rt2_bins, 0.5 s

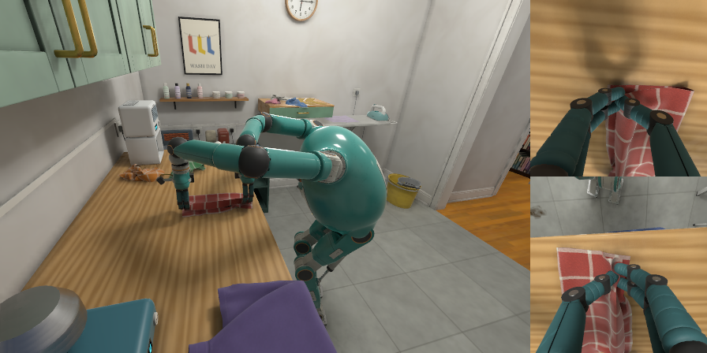R 375 240 917, 0 0 -100, -34 94 0, 0, tips 0 -9 146, 12 2 147, -12 2 147. L 601 324 919, 3 2 -100, 34 -94 -1, 0, tips 0 4 144, 12 0 146, -12 -4 146. Base. Camera 236 1059 1433, 7 -89 -44, -99 -10 3

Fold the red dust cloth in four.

0 130 122 116 128 128 128 255 128 128 128 128 128 128 128 128 128 130 122 117 126 134 128 255 128 128 128 128 128 128 128 128 128 128 128 128
